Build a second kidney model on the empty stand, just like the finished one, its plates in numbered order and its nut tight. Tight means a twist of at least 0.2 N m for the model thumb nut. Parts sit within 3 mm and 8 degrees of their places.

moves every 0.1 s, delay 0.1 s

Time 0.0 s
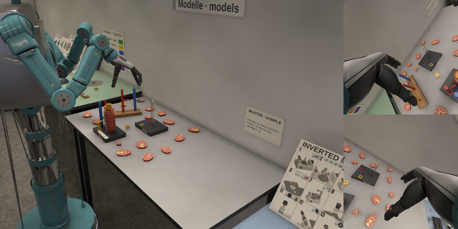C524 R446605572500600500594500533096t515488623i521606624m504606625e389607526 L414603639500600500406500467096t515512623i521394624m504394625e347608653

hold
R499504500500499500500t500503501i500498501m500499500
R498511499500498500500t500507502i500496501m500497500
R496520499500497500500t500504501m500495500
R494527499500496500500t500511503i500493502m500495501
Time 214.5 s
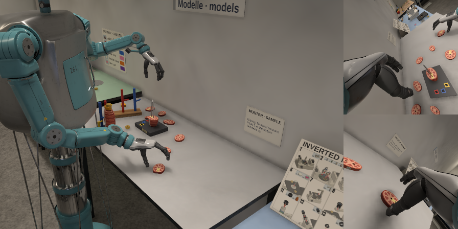C524 R483676522546589496588454491087t515495625i521598626m504598626e391619476 L473616638501600500415500553066t515494624i521413626m504413625e385586654

R504477488501500508500t500502500i500499500m500499500 L502507476500498500500
R503474480501500509500t500500499 L503509469500497500500
R497477470500500509500t500501500e496500472 L505511462500496500500
R491481461500500508500t500506501i500497500m500497500e492499464 L506513457500496499500
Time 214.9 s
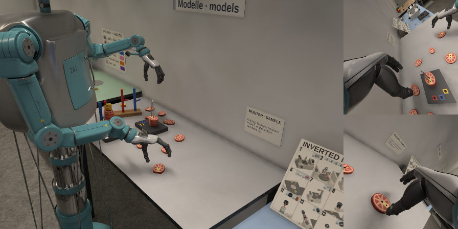C524 R484666516536593497593464491085t515497624i521597626m504597626e390619468 L474620626500600501414500550066t515494624i521413626m504413625e386588652

R489485456501500506500t500501500i500501500m499500500e489498461 L505513453500496499500t500499500
R489488454501500505500t500504500i500499500m500499500e489495460 L504513453499496500500
R489489454500500505500t500498499m500499499e490492460 L504513454499496500500i500501500m500501500
R489489454500500505500t500501500i500499500m500499500e490490460 L505514455500496499500e516525477
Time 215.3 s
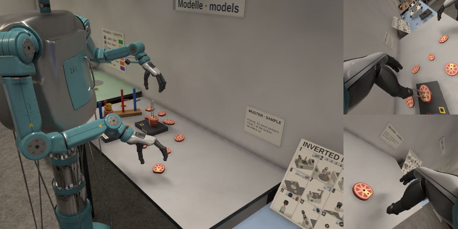C524 R479660497527596498596473491081t515500625i521596626m504596625e385617451 L476625607500600500411500545065t515493624i521413626m504413625e392595647

R488489454500501505500t500505500i500497500m500497500e490487461 L505515455500496499500e515528472
R488488454500501505500t500502500 L505516454499496500500
R488488454501500505500t500499500i500500499m500499500 L504517454499496500500
R489488454501500506500t500503500i500499500m500498500 L504519455500496500500i500499500
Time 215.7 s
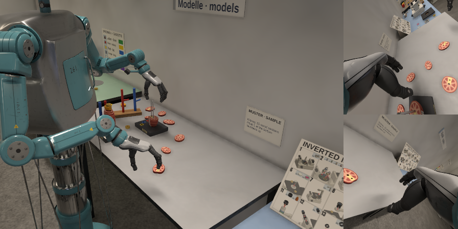C524 R474655478520598498597480490075t515502625i521593626m504593625e380611434 L478632587501600500408501539064t515493624i521414626m504413625e399606634

R489488454500500506500t500501500i501500500m500498500 L505520456500496499500t500499500i500501500m500501500
R489487454500500505500t500501500i500499500m500499500 L505521457500496499500
R489488454500501505500t500505500i500495500m500498500e492466461 L505522458500496500500
R488489454501501505500t500502500i500497500m500497500 L505523459500496500500i500499500
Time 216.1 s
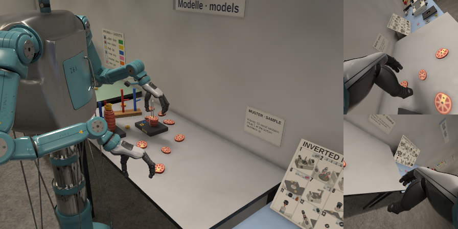C524 R468650458512599499599488490074t515503625i521592626m504592625e377598418 L480641569501600500406501533063t515493624i521414626m504414625e402614618

R489489454501500505500i500499500m500498500 L505523458500497499500i500501500
R489489456500500505500t500506500i500497500m500496500 L504523457499497499500
R490490461500500505500t500499500i500501500m500499500 L504522457499496500500i500501500e507506468
R491491468500500504500t500503500i500497500m500498500 L503522458500496500500t500499500e516501478
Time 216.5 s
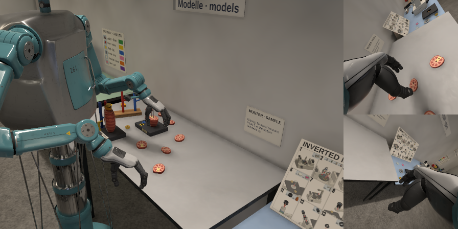C524 R463645439505600500599495490065t515508625i521588626m504588625e374581405 L482651551501600500404501528063t515492624i521415626m504414625e405618603

R494494476500500503500t500498500i500499500 L504522459500496499500m500501500e524497486
R496496484 L505522460500496499500e526495485
R498498492500500501500 L505524461499496500500e519497476
L504526463499497500500t500499500
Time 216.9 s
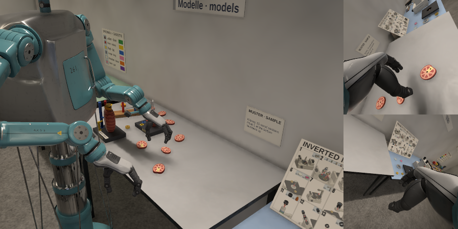C524 R461642430502600500599498490065t515507625i521587626m504587625e373572401 L484660533502600501403501522062t515492624i521415626m504415625e414617594

L503529469500498500500
L502530477500498500500
R500500500 L501528487
L501524496
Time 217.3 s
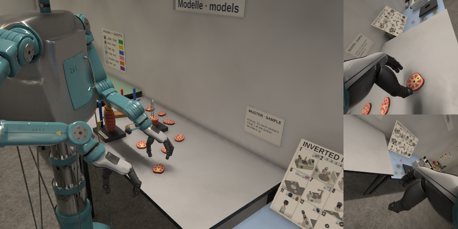C524 R461643430501600500599499490065t515507625i521587626m504587625e373572401 L485673521501600501402501519061t515491624i521415626m504415625e416616583

L500516500
L500509500
L500504500
hold
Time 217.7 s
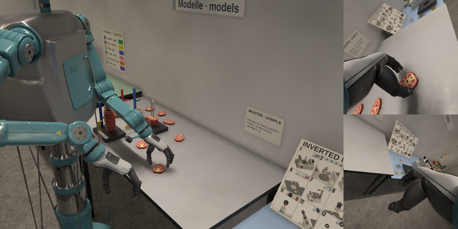C524 R461643430501600500599499490065t515507625i521587626m504587625e373572401 L485679521501600500402501519061t515491624i521415626m504415625e416616581

hold
hold
L500503501
L500506501500501500500
L500506501
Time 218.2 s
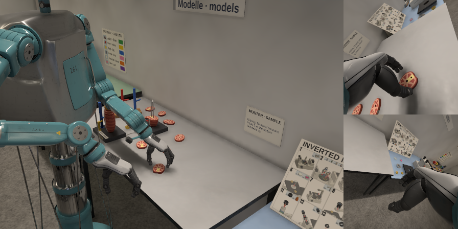C524 R460643430501600500599499490065t515507625i521587626m504587625e373572401 L485680521501600500402501519061t515491624i521415626m504415625e416616582

L500506500
L500507500
L500507499
L500506499
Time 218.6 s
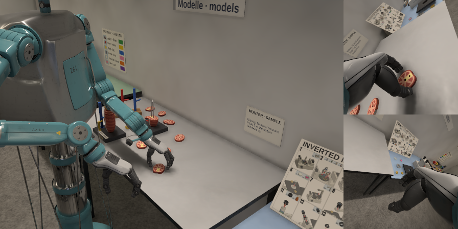C524 R461643430501600500599499490065t515507625i521587626m504587625e373572401 L485683521501600500402501520061t515491624i521415626m504415625e416616581

L500504500
L501502500
L501501500
hold
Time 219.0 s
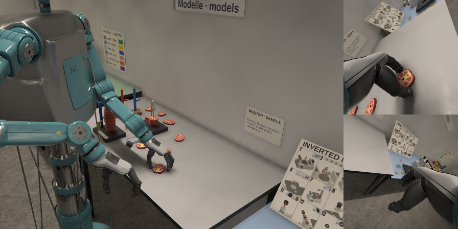C524 R460643430501600500599499490065t515507625i521587626m504587625e373572401 L486684521501600500402501520061t515492624i521415626m504415625e416615580

L500501500
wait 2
Lt500494500i500504500m500505500
hold
Li500504500m500505500
Lt500495500i500505500m500505500
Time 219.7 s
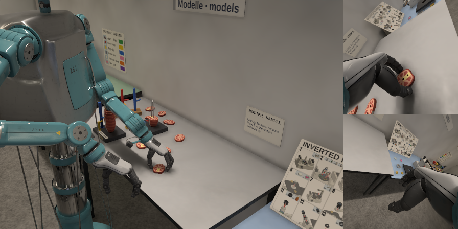C524 R460643430501600500599499490065t515507625i521587626m504587625e373572401 L486684521501600500402501520054t515488624i521419626m504420625e416615580

Lt500495500i500505500m500505500
Li500505500m500505500
Lt500501500i500506500m500502500
Lt500497500i500502500
Lt501491499i500504499m500502499
Lt501485499i500506499m500503499
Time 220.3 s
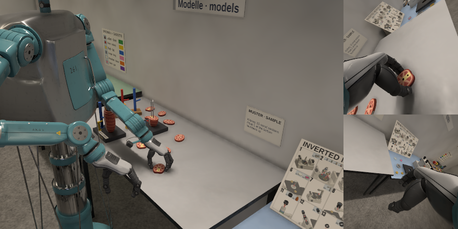C524 R461643430501600500599499490065t515507625i521587626m504587625e373572401 L486684521501600500402501520049t515488624i521424626m504424626e416615580

Lt501485499i500507499
Lt501485498i500509498m500505499
Lt501485498
hold
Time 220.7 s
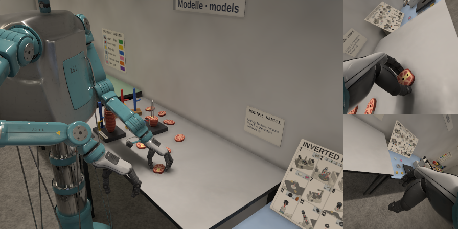C524 R460643430501600500599499490065t515507625i521587626m504587625e373572401 L486684521501600500402501520047t515486624i521425625m504425625e416615580

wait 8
L500500500
hold
L500499500
L500498500
L500497500
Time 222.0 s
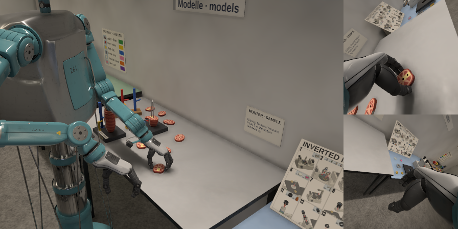C524 R461643430501600500599499490065t515507625i521587626m504587625e373572401 L486683521501600500402501520047t515486624i521424625m504425625e416615580

L500495500
L500494500
L499494500
L499496500
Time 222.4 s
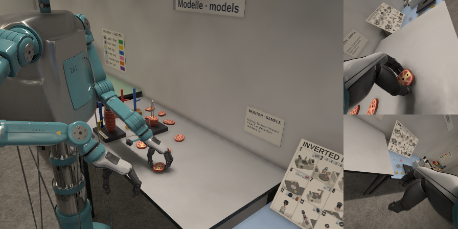C524 R461643430501600500599499490065t515507625i521587626m504587625e373572401 L485681521501600500402501520047t515486624i521424625m504425625e416616581

L500498500
hold
hold
hold
L500499504500503500500
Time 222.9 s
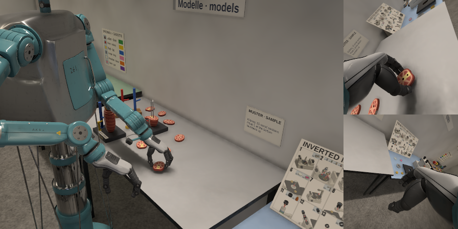C524 R461643430501600500599499490065t515507625i521587626m504587625e373572401 L485681521501600500402501520047t515486624i521424625m504425625e416616581

L499498508500506500500
L498497513500509500500
L498495516500512500500
L499494520500515500500e508497535
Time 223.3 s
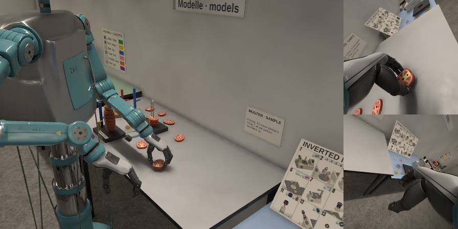C524 R461643430501600500599499490065t515507625i521587626m504587625e373572401 L485679526501600500405501532047t515486624i521424625m504425625e416616589

L499493522500516500500
L499493523500517500500
L499494523500518500500
L499493523499518501500
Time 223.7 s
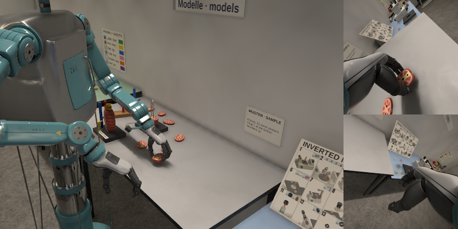C524 R460643430501600500599499490065t515507625i521587626m504587625e373572401 L484676535502600500416502554047t515486624i521424625m504425625e420613605

L498494523499517501500
L499494524500517500500
L499494524500517500500
L498494524500517501500
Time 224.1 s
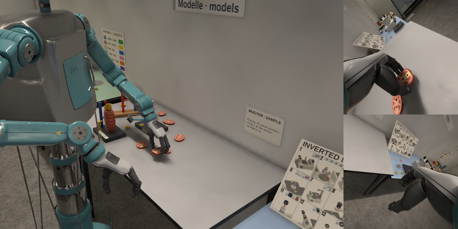C524 R461643430501600500599499490065t515507625i521587626m504587625e373572401 L484674545502600500433502574047t515486624i521424625m504425625e425606619

L498494524500518501500
L499494524500518501500
L499493524500517501500
L499494523500517500500
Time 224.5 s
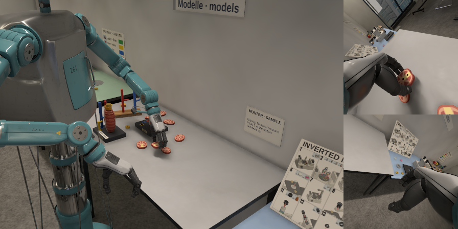C524 R461643430501600500599499490065t515507625i521587626m504587625e373572401 L483671555501600499454501589047t515486624i521424625m504425625e431596630

L498494522500517500500
L499494523500517501500
L499494523500517501500
L499494520500515500500
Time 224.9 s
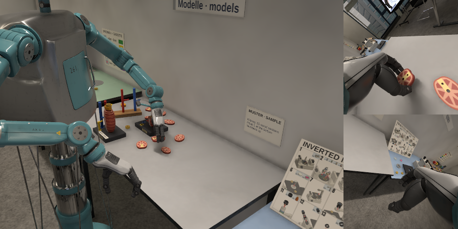C524 R461643430501600500599499490065t515507625i521587626m504587625e373572401 L482668565501600499477501597047t515486624i521424625m504425625e434589635

L498495516500513500500
L499497512500509500500
L500498509500506500500
hold
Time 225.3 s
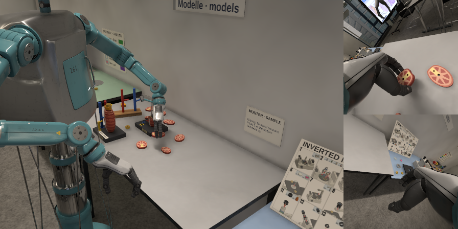C524 R461643430501600500599499490065t515507625i521587626m504587625e373572401 L482667571501600499491501600047t515486624i521424625m504425625e433588637

L500500501500501501500
hold
hold
L500495503500503500500
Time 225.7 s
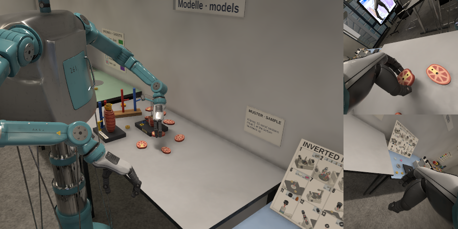C524 R461643430501600500599499490065t515507625i521587626m504587625e373572401 L482667571500600499492501600047t515486624i521424625m504425625e434588637

L499489506500506500500
L499482509500508500500
L498477511501510500500
L497473514500513500500e503483511
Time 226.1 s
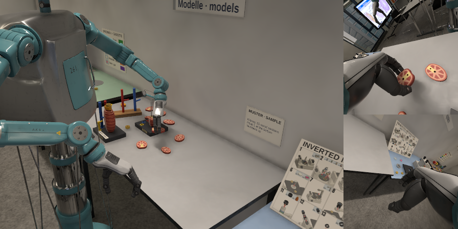C524 R461643430501600500599499490065t515507625i521587626m504587625e373572401 L481660574501600499504501600047t515486624i521424625m504425625e434584639

L497471515500515500500
L497470516500515500500
L497469516500515500500
L497468516500515501500
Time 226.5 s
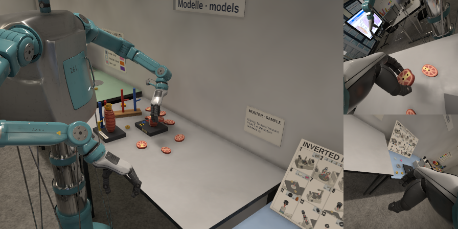C524 R461643430501600500599499490065t515507625i521587626m504587625e373572401 L480647581501600499525501597047t515486624i521424625m504425625e435577644

L497469516501515501500
L497472517501515500500
L496477518500516500500
L496481522500516501500
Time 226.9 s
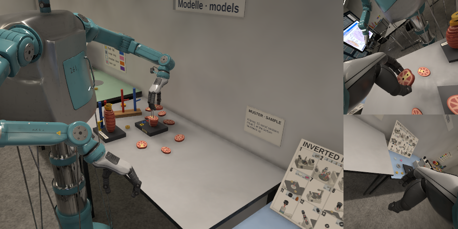C524 R461643430501600500599499490065t515507625i521587626m504587625e373572401 L478635588501600499547500588047t515486624i521424625m504425625e435572646

L496485525500515501500
L496490529500515500500
L494494533500515499500
L493497535500515499500
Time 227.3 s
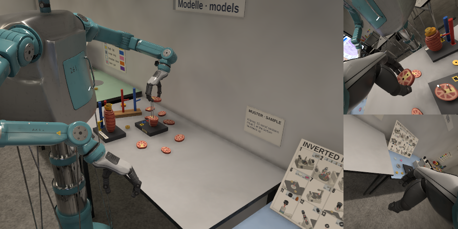C524 R461643430501600500599499490065t515507625i521587626m504587625e373572401 L476630600501600498565500576047t515486624i521424625m504425625e434568649

L492500535501515499500
L493503532501514500500e496492505
L495505529500513500500
L497509520500509500500
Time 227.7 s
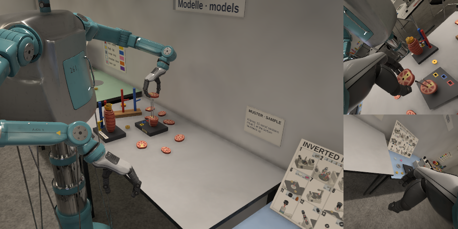C524 R461643430501600500599499490065t515507625i521587626m504587625e373572401 L474631614502600498580500560047t515486624i521424625m504425625e432566651

L498513511501505500500
L499511504
L499506500
L499503499500500500500
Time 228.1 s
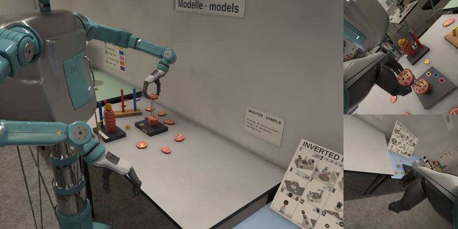C524 R461643430501600500599499490065t515507625i521587626m504587625e373572401 L473635617502600498582499557047t515486624i521424625m504425625e432567651

hold
hold
hold
L500502499
L500504498
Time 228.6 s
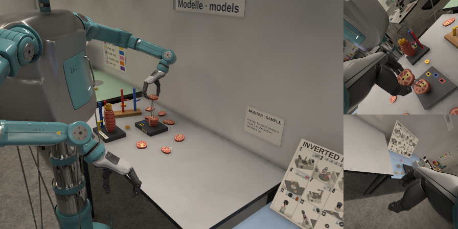C524 R461643430501600500599499490065t515507625i521587626m504587625e373572401 L473636617502600498582499557047t515486624i521424625m504425625e432567651

L500504498
L501503499
L501503499
L500503500
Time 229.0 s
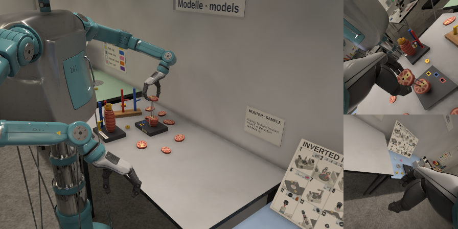C524 R461643430501600500599499490065t515507625i521587626m504587625e373572401 L473637616502600498582500557047t515486624i521424625m504425625e432568650

L500503500
L500504500
L500504500500501500500
hold
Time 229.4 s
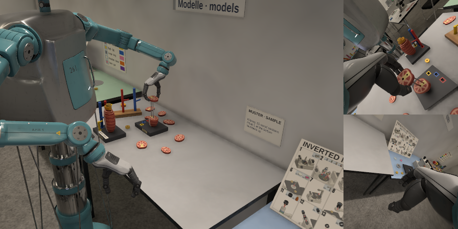C524 R460643430501600500599499490065t515507625i521587626m504587625e373572401 L473638616502600498583499556047t515486624i521424625m504425625e432568650

hold
L500506501
L499509502
L499510501
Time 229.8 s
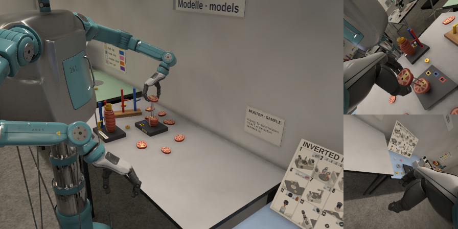C524 R460643430501600500599499490065t515507625i521587626m504587625e373572401 L473640616502600498583499556046t515486624i521425625m504425625e433569650

L500507500
L500504500
L500503500
L500503499
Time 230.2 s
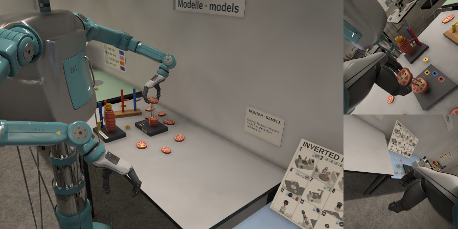C524 R460643430501600500599499490065t515507625i521587626m504587625e373572401 L473642617502600498583499556046t515486624i521425625m504425625e433570649

L500503499
L500503499499500500500
L500503499
hold
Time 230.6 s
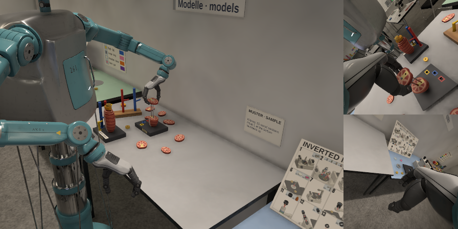C524 R461643430501600500599499490065t515507625i521587626m504587625e373572401 L473643617502600497583500556046t516486624i521425625m504425625e433570649

hold
hold
L500500500499500499500
L500499500497501498500
L500499501495501498500
